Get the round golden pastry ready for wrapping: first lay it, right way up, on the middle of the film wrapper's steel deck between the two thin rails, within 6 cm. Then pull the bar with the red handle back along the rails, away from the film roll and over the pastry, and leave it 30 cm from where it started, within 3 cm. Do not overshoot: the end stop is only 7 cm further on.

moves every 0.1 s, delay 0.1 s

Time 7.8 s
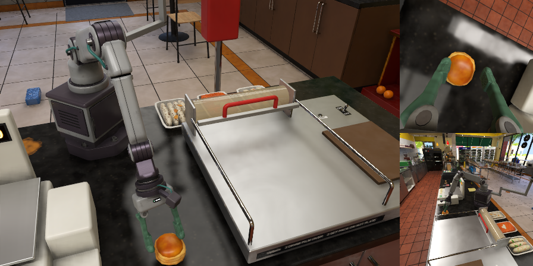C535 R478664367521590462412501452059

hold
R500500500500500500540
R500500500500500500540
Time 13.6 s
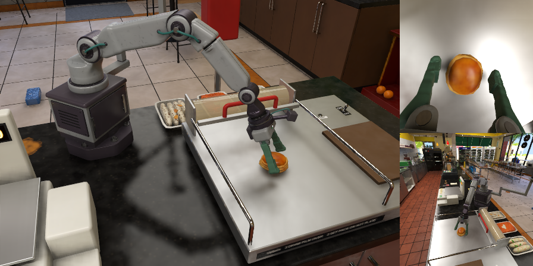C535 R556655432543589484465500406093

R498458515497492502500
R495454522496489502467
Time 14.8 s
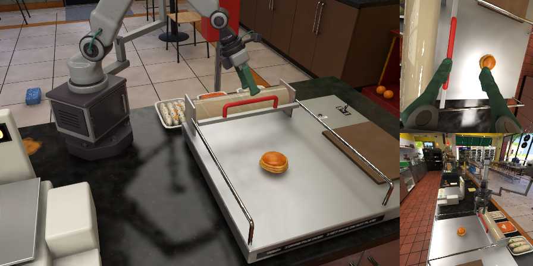C535 R535618471544590494527481406055

R490511512
R496505505
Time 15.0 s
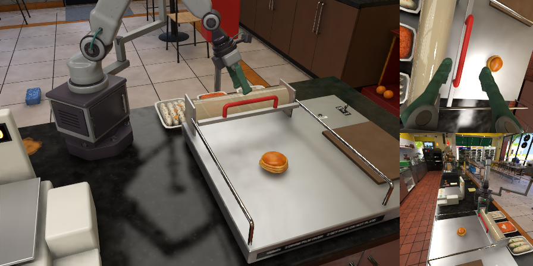C535 R531621476543590496531481407055

hold
hold
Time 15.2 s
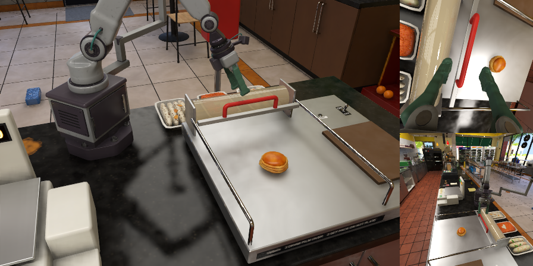C535 R531622476543590496531481407055

R506511499500500500497
R511521497500500500489
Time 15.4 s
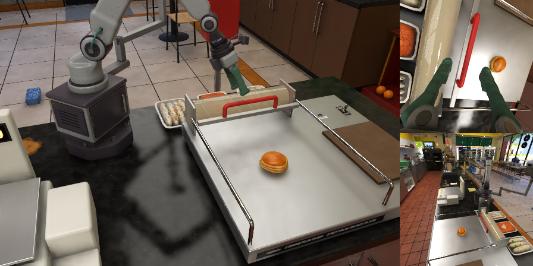C535 R531622476543590496531481407055

R512524497
R511522498500500500496
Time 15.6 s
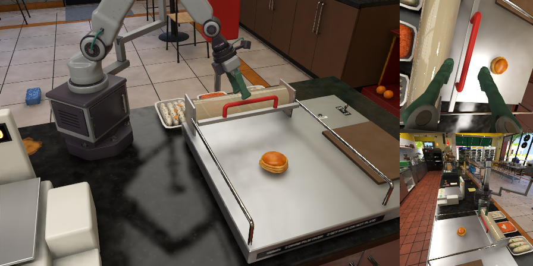C535 R534628475543590496531481407044

R509518499
R507514499500500500467
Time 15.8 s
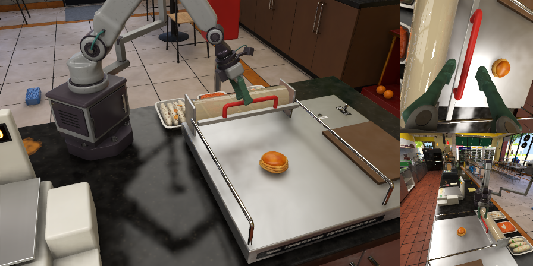C535 R536632475543590496531481407040

R505508500
R502504499
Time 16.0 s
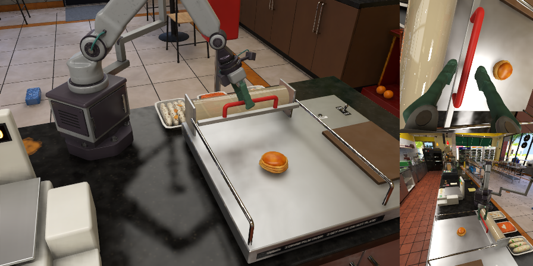C535 R537635475543590496531481407021

R502500496
R504500490499500500500
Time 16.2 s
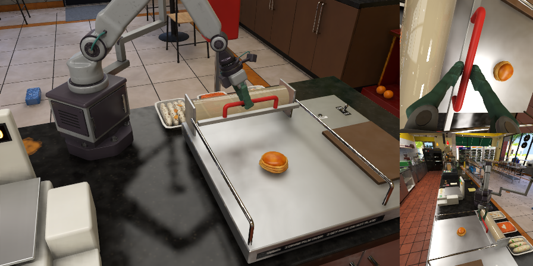C535 R538635475543590496531481407012

R506500482498500499500
R509500474497500499500
